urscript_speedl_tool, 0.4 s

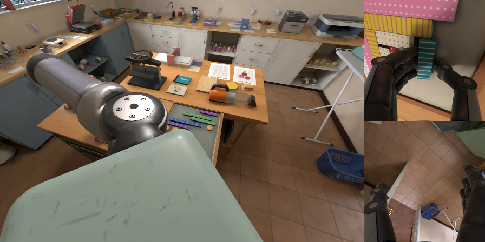R 462 285 -247, 0 100 0, -44 0 90, 126, tips 0 -75 145, 23 74 147, 0 74 147, -23 74 147. L -426 695 517, 29 95 -7, -93 30 23, 24, tips 0 23 145, 23 -19 147, 0 -19 147, -23 -19 146. Base. Head 64 52. Camera 728, 0 79 62, 100 0 0

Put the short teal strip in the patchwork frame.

speedl(in_tool([0.000, 0.000, 0.000, 0.00, 0.00, 0.00]), a=5) # right
rq_move(0) # right
set_thumb([0.000, 0.000, 0.000]) # right
set_index([0.000, 0.000, 0.000]) # right
set_middle([0.000, 0.000, 0.000]) # right
set_ring([0.000, 0.000, 0.000]) # right
speedl(in_tool([-0.002, -0.015, -0.007, 0.00, 0.00, 0.00]), a=5) # left
rq_move(186) # left
set_thumb([0.000, 0.015, 0.001]) # left
set_index([0.000, -0.012, 0.001]) # left
set_middle([0.000, -0.016, 0.001]) # left
set_ring([0.000, -0.012, 0.001]) # left
set_base([0.000, 0.000, 0.000])
set_head([0.00, 0.00])
